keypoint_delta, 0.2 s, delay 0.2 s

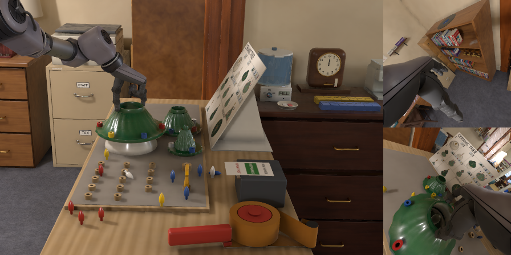R -167 434 1364, 1 100 0, 86 -1 52, 47, tips 16 5 125, 24 88 125, 5 45 63, -12 43 56, -28 40 51. L -760 -29 1961, 0 100 0, -50 0 -87, 96, tips 15 12 123, 26 -105 124, 5 -106 125, -16 -106 122, -40 -102 103. Base. Camera 1439, 1 34 94, 100 -3 0

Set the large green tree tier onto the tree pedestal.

R500507500514500508487500492t505546490i496452486m500500500r500500500l500500500 L500500500 B500500500
